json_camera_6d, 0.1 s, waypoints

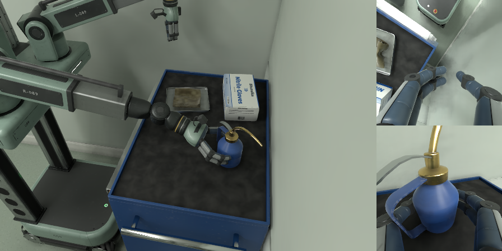R 126 77 906, 88 47 -5, -37 64 -67, 70, tips 0 -49 145, 12 37 146, -12 38 146. L -70 -370 1238, 0 72 69, -32 -65 68, 19, tips 0 42 145, 12 5 141, -12 7 141. Camera 733, 0 -72 -69
{"right": {"position": [0.126, 0.077, 0.906], "rotation": [0.283, -0.607, -0.742, -0.375, 0.643, -0.668], "gripper": 0.070, "thumb": [0.000, -0.049, 0.145], "index": [0.012, 0.037, 0.146], "middle": [-0.012, 0.038, 0.146]}, "left": {"position": [-0.070, -0.370, 1.238], "rotation": [-0.946, 0.224, -0.235, -0.324, -0.653, 0.684], "gripper": 0.019, "thumb": [0.000, 0.042, 0.145], "index": [0.012, 0.005, 0.141], "middle": [-0.012, 0.007, 0.141]}}

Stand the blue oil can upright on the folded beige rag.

{"right": {"position": [0.126, 0.071, 0.900], "rotation": [0.284, -0.606, -0.743, -0.375, 0.643, -0.668], "gripper": 0.055, "thumb": [0.000, -0.025, 0.143], "index": [0.012, 0.016, 0.142], "middle": [-0.012, 0.015, 0.141]}, "left": {"position": [-0.071, -0.370, 1.238], "rotation": [-0.946, 0.224, -0.235, -0.324, -0.653, 0.684], "gripper": 0.018, "thumb": [0.000, 0.042, 0.145], "index": [0.012, 0.005, 0.142], "middle": [-0.012, 0.006, 0.142]}}
